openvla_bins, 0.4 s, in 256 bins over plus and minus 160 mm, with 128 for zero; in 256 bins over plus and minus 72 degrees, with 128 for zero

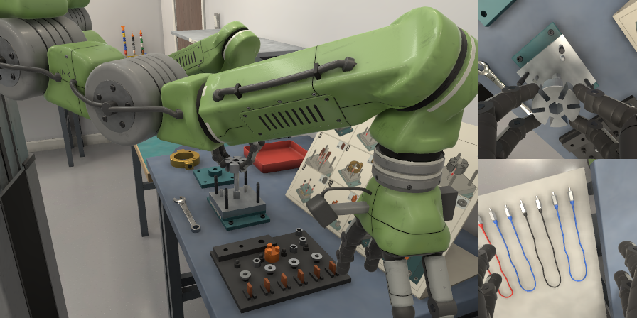R 156 156 435, 2 92 38, -14 -38 92, 126, tips 18 -74 147, 18 74 147, -18 74 147, -18 -74 147. L -6 4 920, -1 95 32, 95 11 -31, 34, tips 19 23 146, 18 -27 146, -18 -24 146, -18 22 145. Base. Camera 481, -1 -93 -38

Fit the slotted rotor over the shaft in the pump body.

128 128 128 128 128 128 255 128 128 128 128 128 128 128 128 128 128 128 128 129 135 131 128 128 128 39 128 128 128 128 128 128 128 128 128 128 128 128 128 128 128
